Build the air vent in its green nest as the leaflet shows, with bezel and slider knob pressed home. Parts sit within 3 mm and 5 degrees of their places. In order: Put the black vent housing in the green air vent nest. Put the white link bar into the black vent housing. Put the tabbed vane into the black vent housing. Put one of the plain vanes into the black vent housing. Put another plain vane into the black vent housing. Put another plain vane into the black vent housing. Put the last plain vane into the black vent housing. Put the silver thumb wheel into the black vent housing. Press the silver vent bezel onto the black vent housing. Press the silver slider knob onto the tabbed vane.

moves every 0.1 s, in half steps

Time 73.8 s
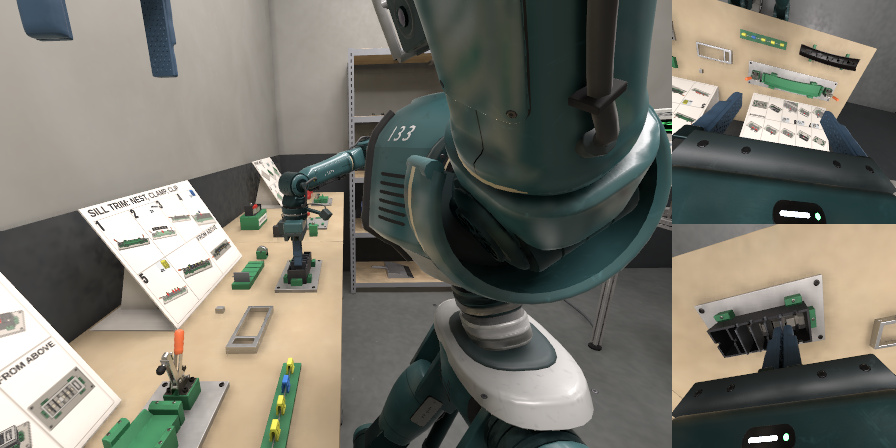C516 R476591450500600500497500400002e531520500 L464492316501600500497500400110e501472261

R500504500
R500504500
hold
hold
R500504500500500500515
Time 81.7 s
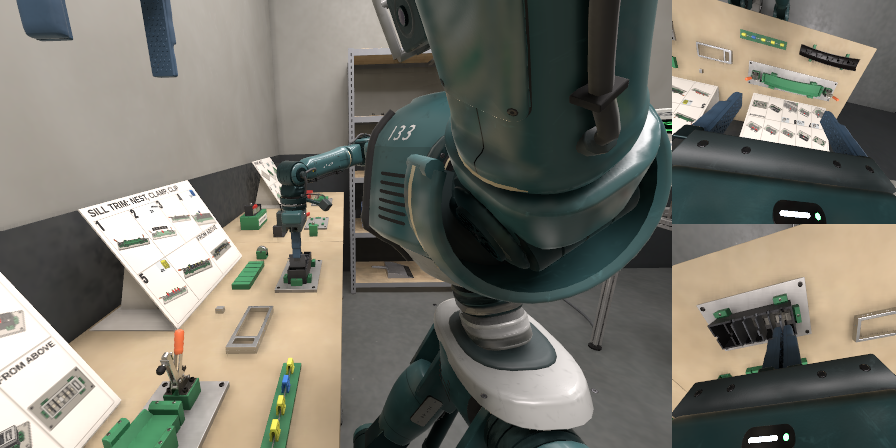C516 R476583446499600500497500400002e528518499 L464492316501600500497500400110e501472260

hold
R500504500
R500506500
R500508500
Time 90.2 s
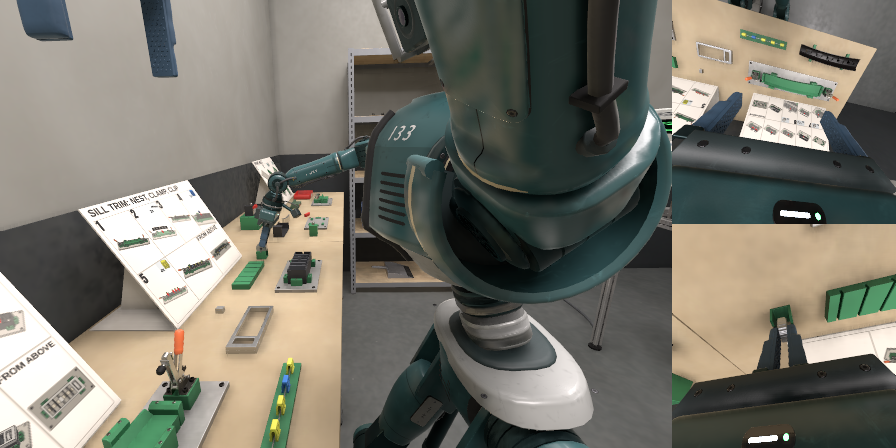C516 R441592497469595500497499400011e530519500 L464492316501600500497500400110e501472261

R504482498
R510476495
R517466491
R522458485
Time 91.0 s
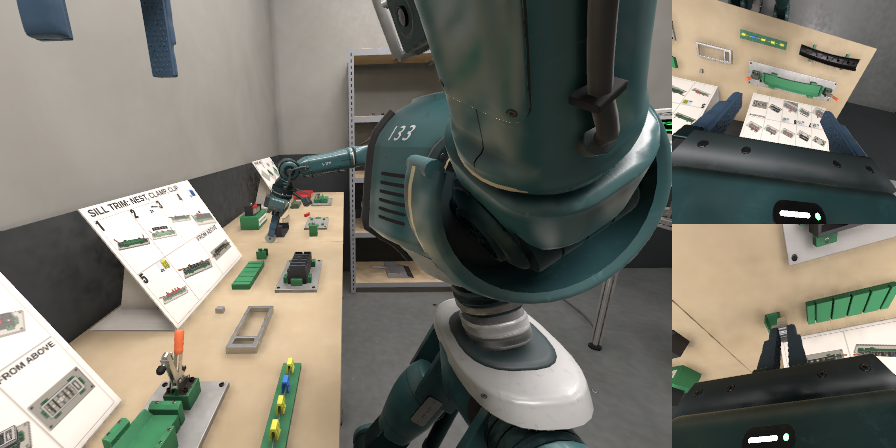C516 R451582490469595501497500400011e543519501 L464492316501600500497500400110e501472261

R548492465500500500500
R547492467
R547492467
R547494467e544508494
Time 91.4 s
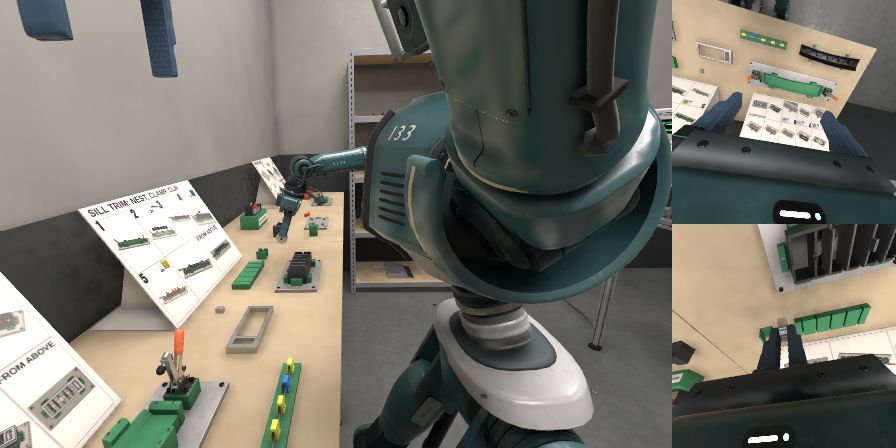C516 R462580482468595501497500400011e552520501 L464492316501600500497500400110e501472261

R548498468e544512494
R548504468
R547512467
R542516468
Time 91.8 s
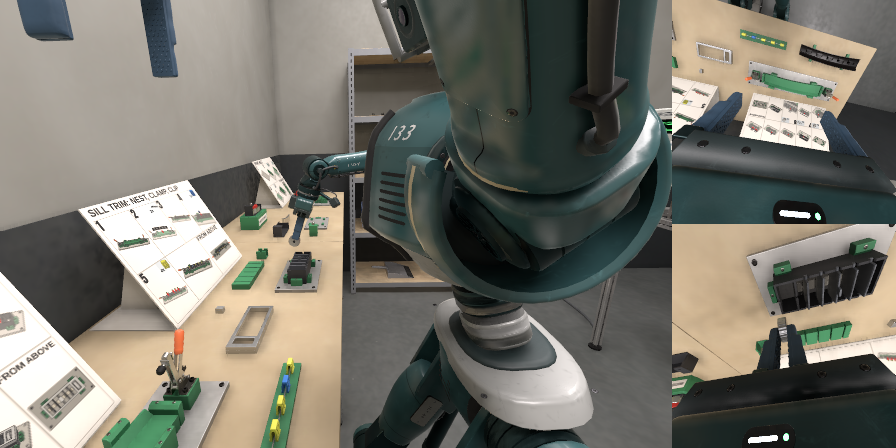C516 R473580475468595501497500400011e561522499 L464492316501600500497500400110e501472261

R530520479
R517522491
R507516495
R503506500
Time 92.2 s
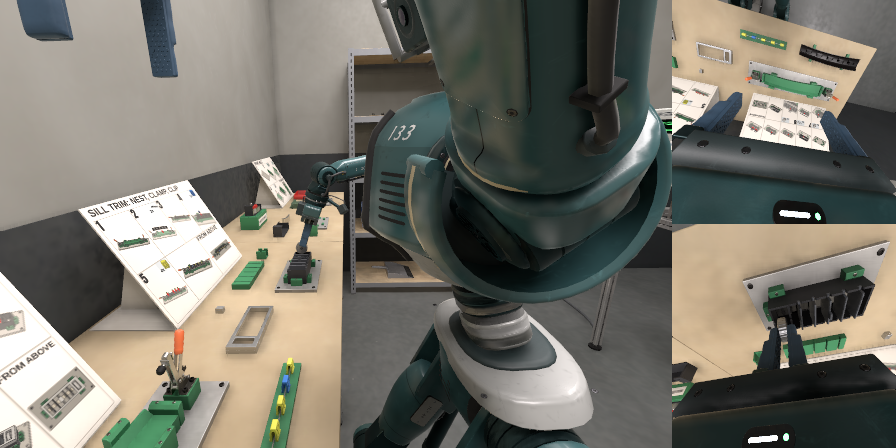C516 R477584472468595501497500400011e564521498 L464492316501600500497500400110e501472260

hold
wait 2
R500502500
R501504501
R500504503
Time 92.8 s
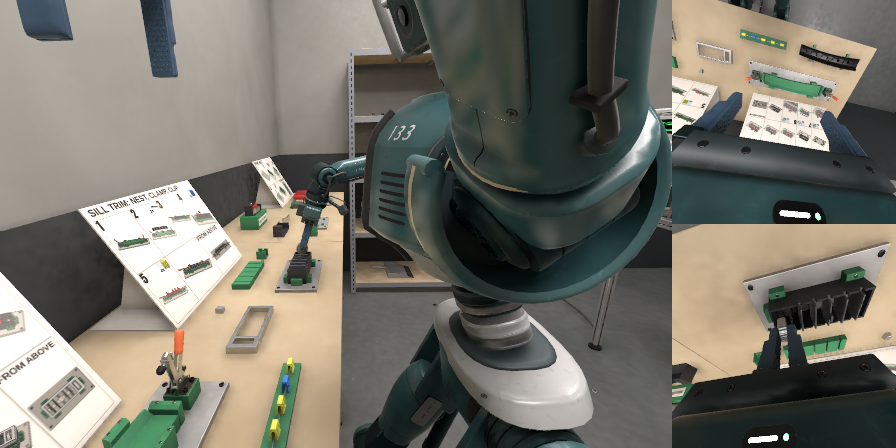C516 R477585472469595501497500400011e564521498 L464492316501600500497500400110e501472260

R500504503
R500508500
R501510501
R501510501
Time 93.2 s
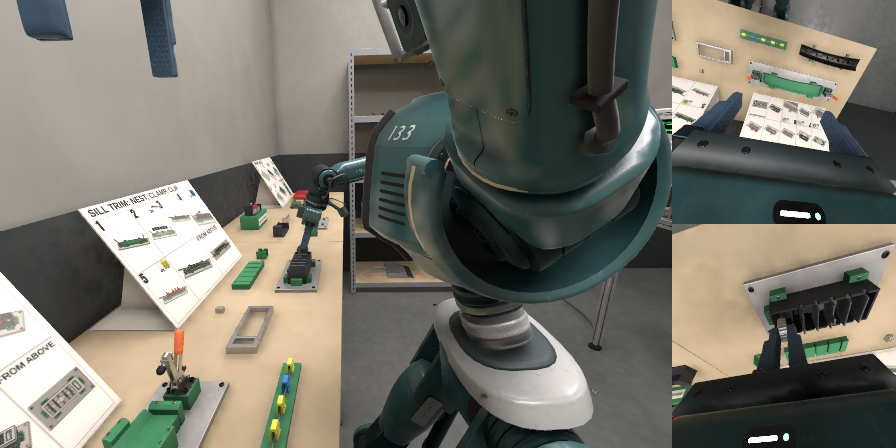C516 R477587473469595501497500400011e564521498 L464492316501600500497500400110e501472260

R500510500
R500508500
R500506500
R500504500
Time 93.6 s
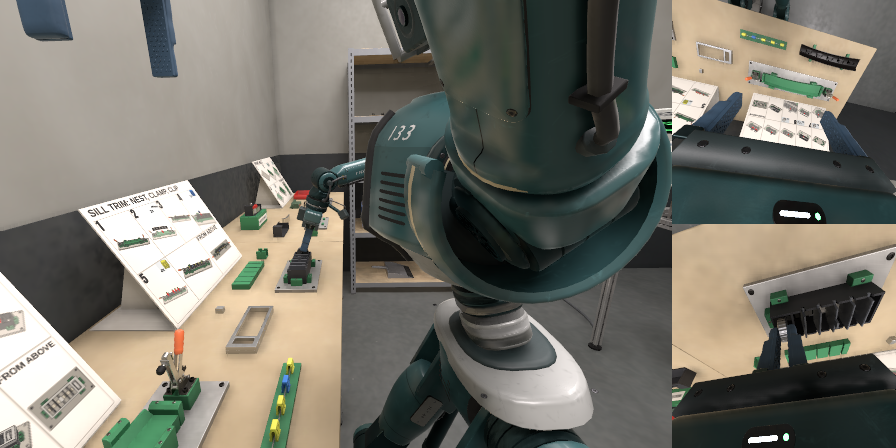C516 R478588473469595501497500400011e564521498 L464492316501600500497500400110e501472260

R500504500
R500504500
hold
R500500500
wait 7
R500500497
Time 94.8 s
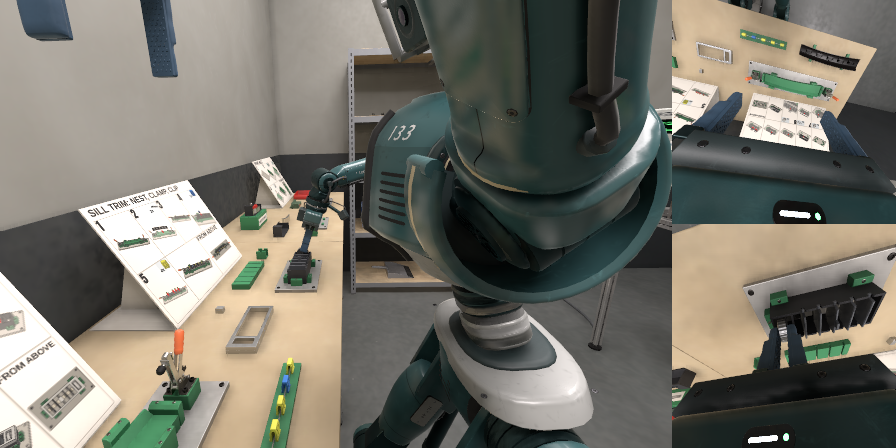C516 R477589473469595501497500400011e564521498 L464492316501600500497500400110e501472260

R500502497
hold
R500502500
R500504500
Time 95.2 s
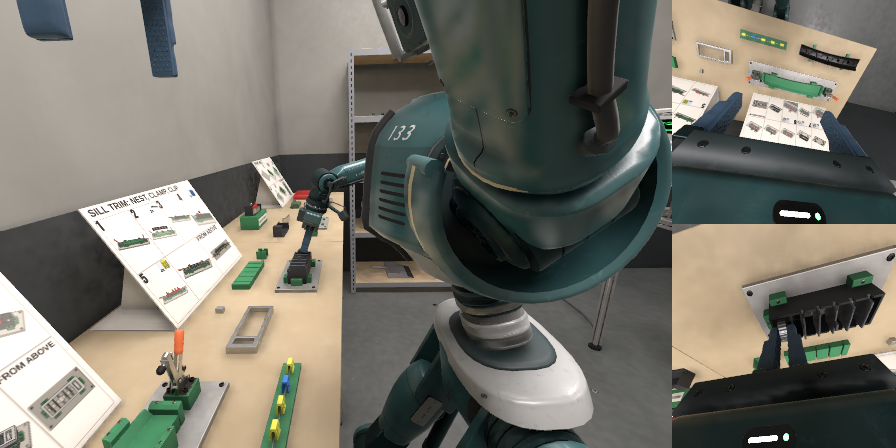C516 R477589472469595501497500400011e564521498 L464492316501600500497500400110e501472260

R500504500
R500504500
R500504500
R500504500
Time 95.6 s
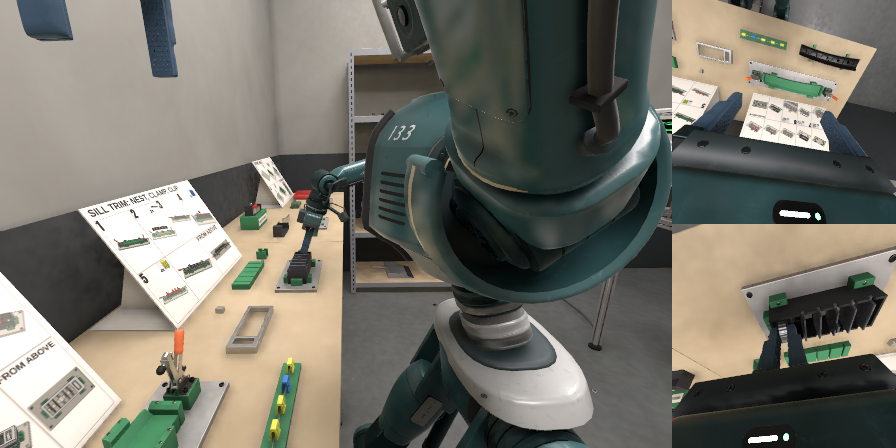C516 R478590472468595501497500400011e563521498 L464492316501600500497500400110e501472261

hold
hold
R500502500500500500510
hold
R500502500
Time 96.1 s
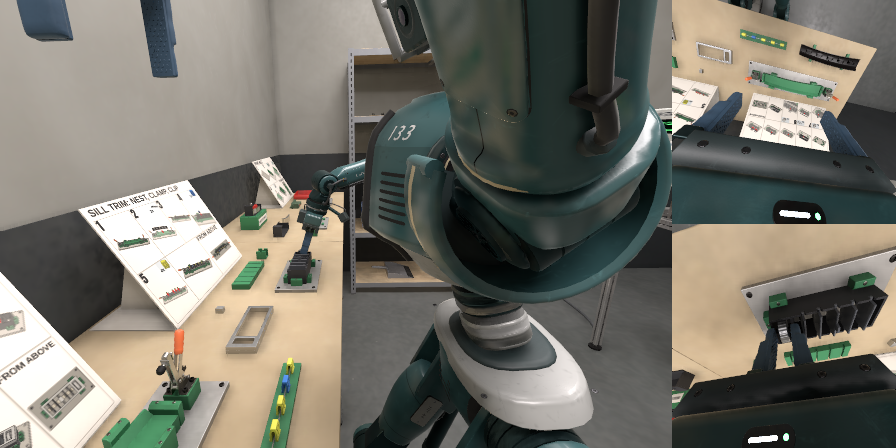C516 R477590472468595501497500400021e563521498 L464492316501600500497500400110e501472260

hold
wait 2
R500494500
R500488500
R500478500
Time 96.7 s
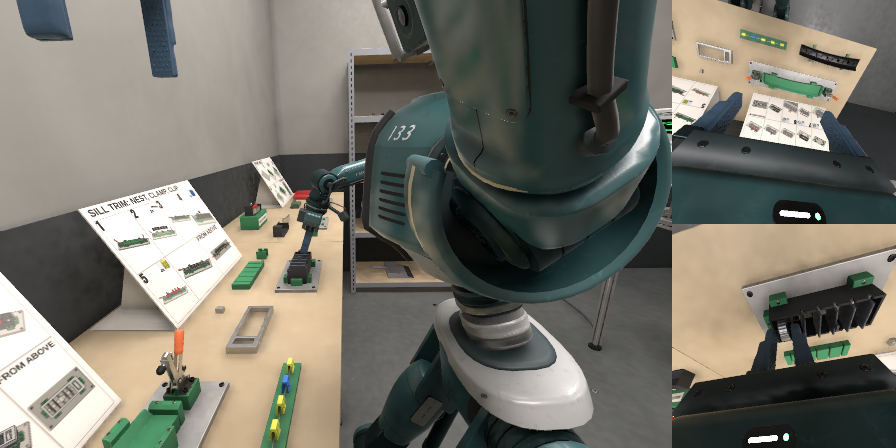C516 R478588472468595501497500400021e564521498 L464492316501600500497500400110e501472260

R499474501
R499476501
R499482499500502500504
R497482489500508497500
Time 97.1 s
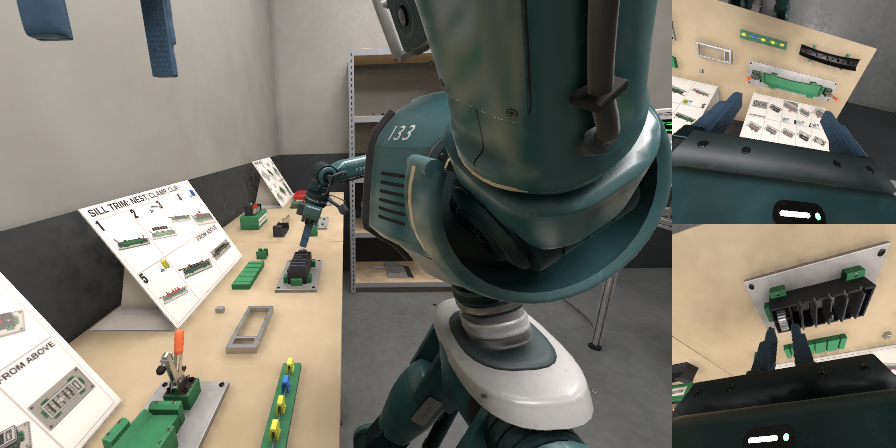C516 R477584472468595501497500400023e565521498 L464492316501600500497500400110e501472260

R492480479500514494506
R489476468500522492500
R487474458498528490504
R483486450495532493500
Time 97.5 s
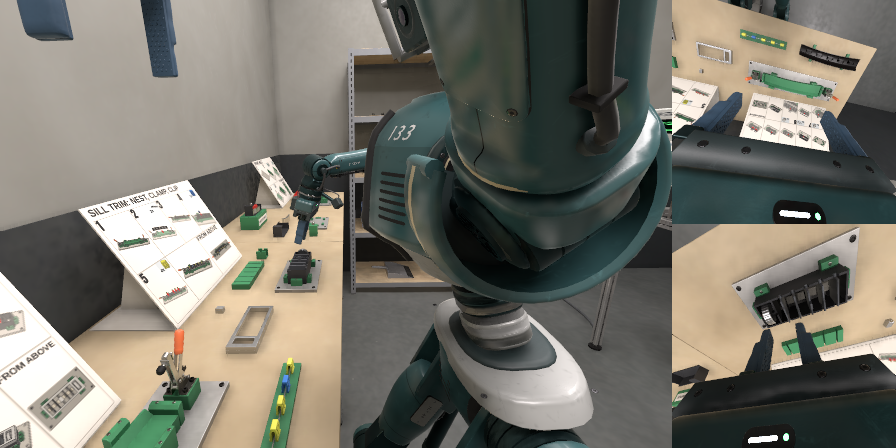C516 R475579466474597505481500402033e555520500 L464492316501600500497500400110e501472261

R485500446494534495504
R486508444496532496500
R485508443496532496504
R485508443494534495500
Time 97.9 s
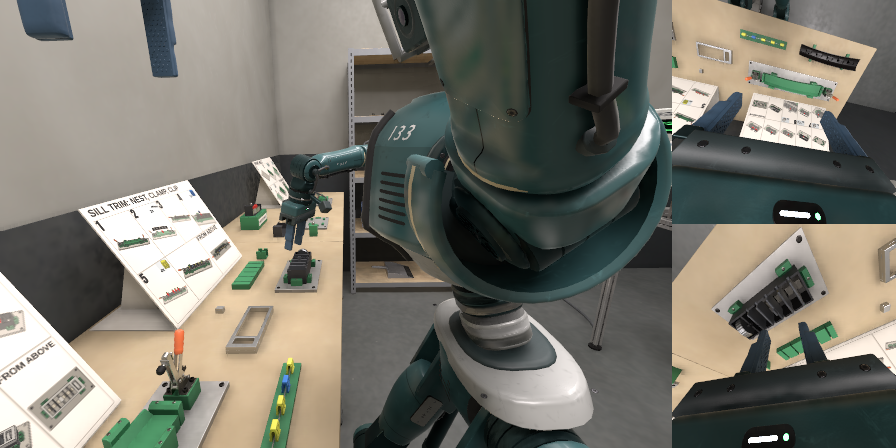C516 R472579453479598507457498410041e538519501 L464492316501600500497500400110e501472261

R483508444494534495504
R486508444496532496500e424490485 Le500500500
R487508443494532497504
R486506444494534497500
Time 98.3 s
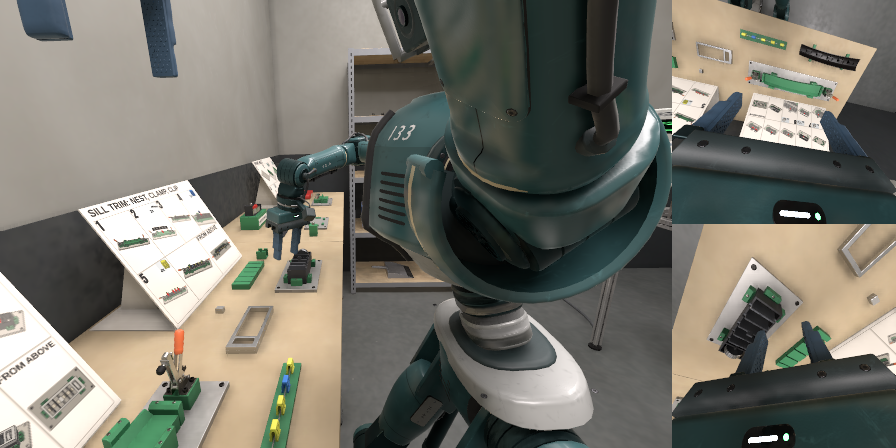C516 R469581441484598508435496424049e520517497 L464492316501600500497500400110e501472261

R487506445494534495504
R486506444494532495500
R486508444496532496504
R486508444496532496500
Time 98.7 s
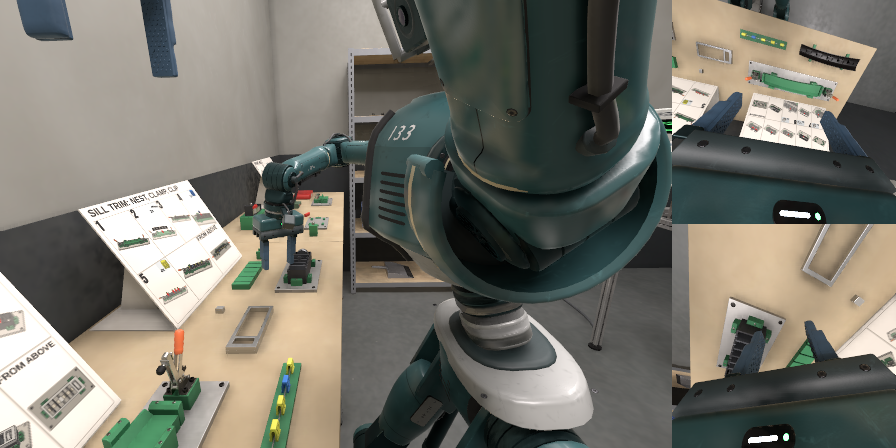C516 R466583429490599508418496443057e505517491 L464492316501600500497500400110e501472261

R485506443494532497504
R486506441494534497500
R487506443494534495504e449502461
R486508444494532495500e453500460
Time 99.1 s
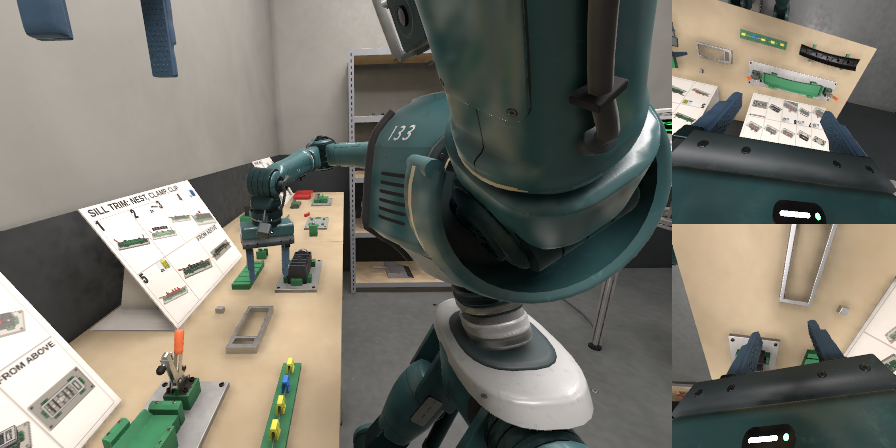C516 R463584416495600506406498466065e493518482 L464492316501600500497500400110e501472261

R485508443494532497503
R485506443494532497500
R486510444496532496504
R486532447494528497500
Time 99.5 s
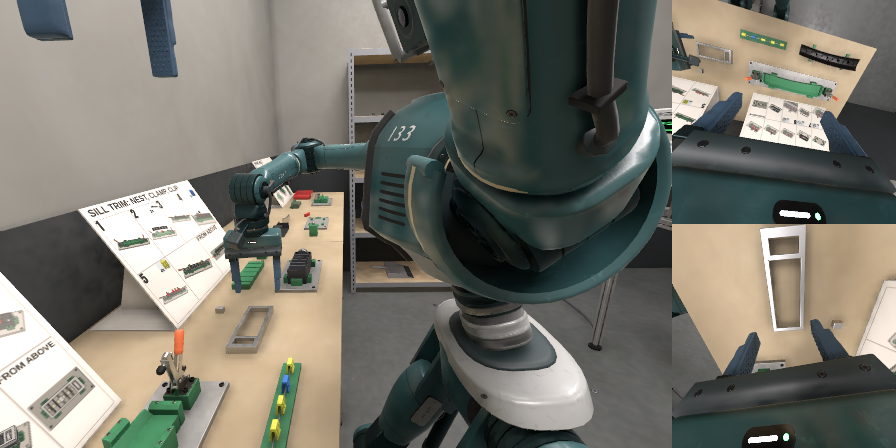C516 R459586403499600503400500490072e483520472 L464492316501600500497500400110e501472261

R488550451496522499504
R490550464497516500500
R493536475497510500500
R495518487499504501500
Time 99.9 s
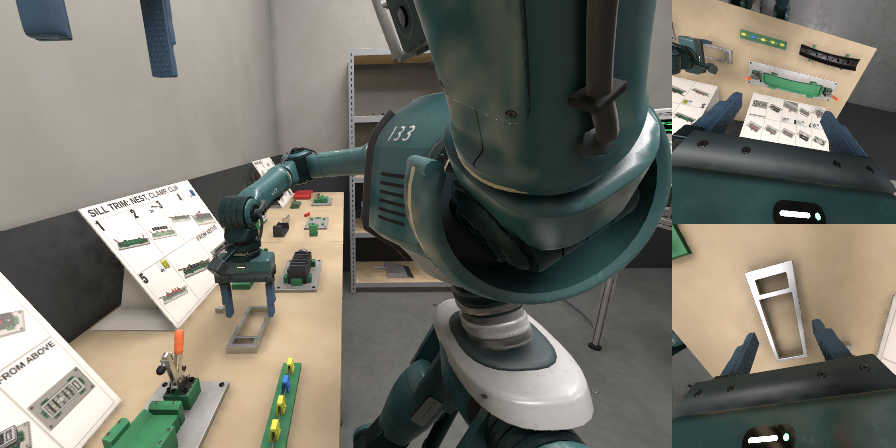C516 R457596395501600501400501503076e479526465 L464492316501600500497500400110e501472261

R498506496
hold
hold
R500504500500500500496
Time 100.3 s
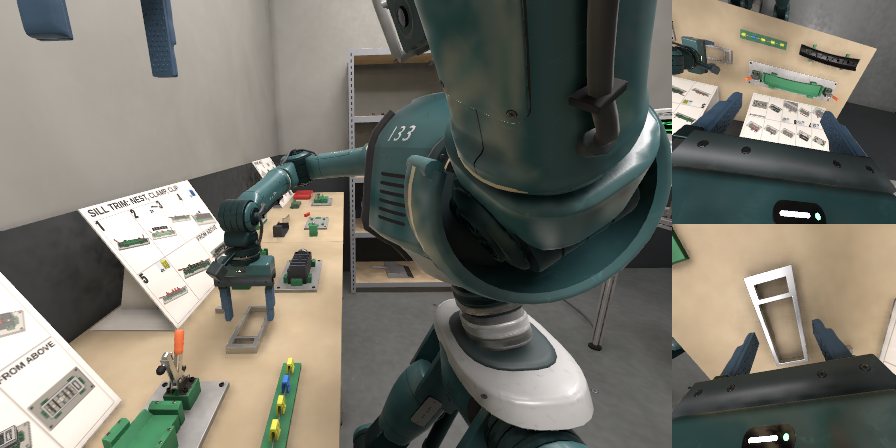C516 R457597394500600500400500504076e479527464 L464492316501600500497500400110e501472261

R501508499
R503514500500498500500
R503518500
R503520500
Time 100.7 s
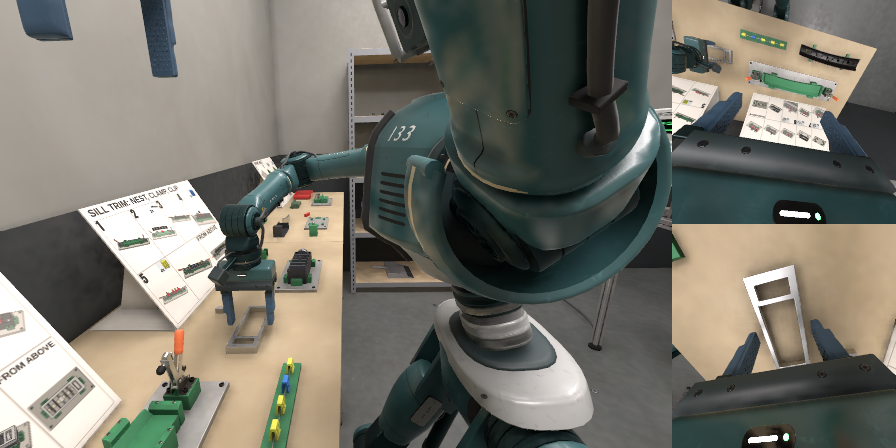C516 R457600394500600500400500503072e479528464 L464492316501600500497500400110e501472261

R500518500
R500514500
R500512500
hold
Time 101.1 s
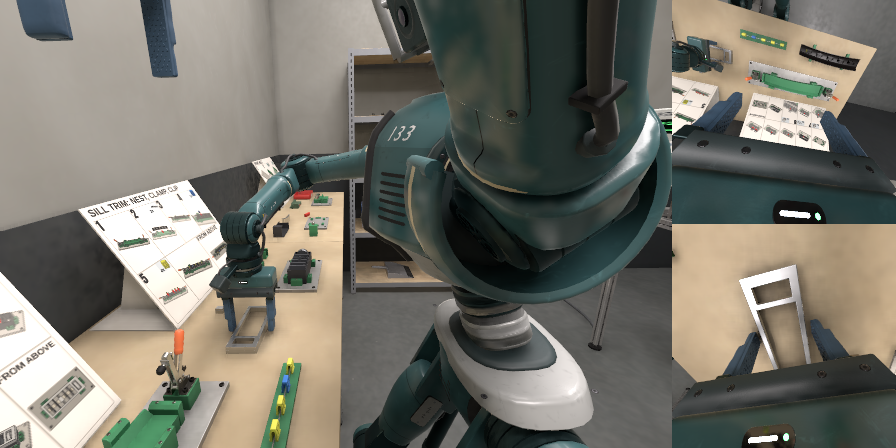C516 R457603394500600500400500503072e479530464 L464492316501600500497500400110e501472261

hold
hold
R500500500500500500460
R500500500500500500460
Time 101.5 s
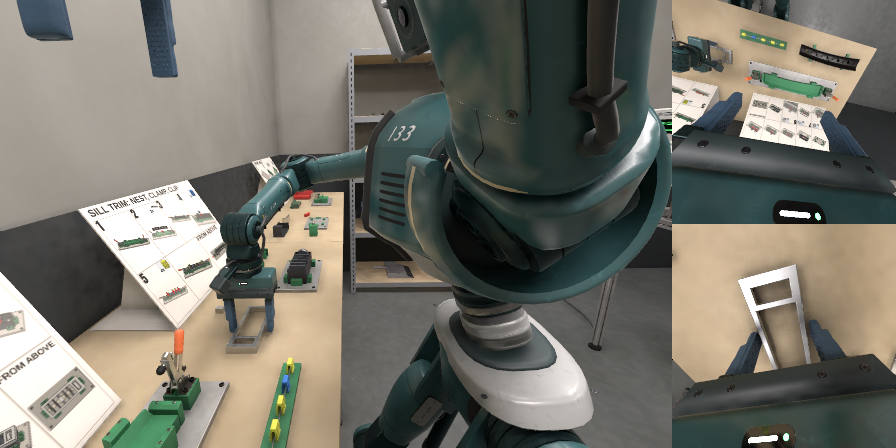C516 R457603394500600500400500503063e479530464 L464492316501600500497500400110e501472261

R500500500500500500460
R500500500500500500460
R500500500500500500490
R500500500500500500490
R500500500500500500490
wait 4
R500496500
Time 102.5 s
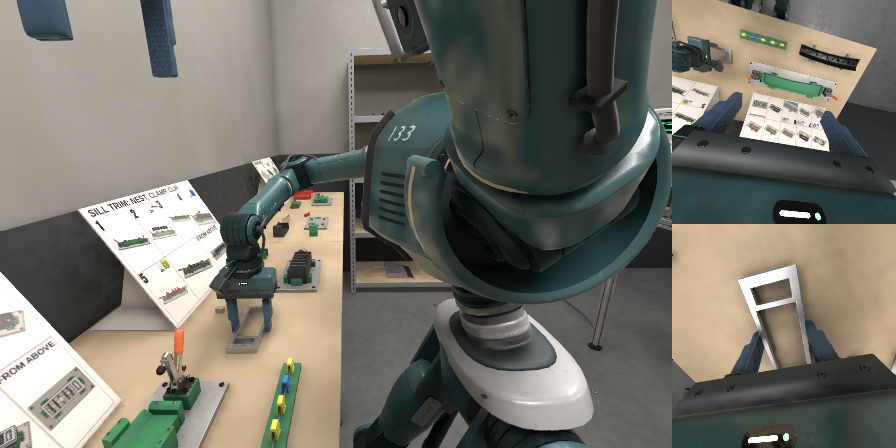C516 R457603394500600500400500503057e479530464 L464492316501600500497500400110e501472261

R500490500
R500484500
R500480500
R500484500
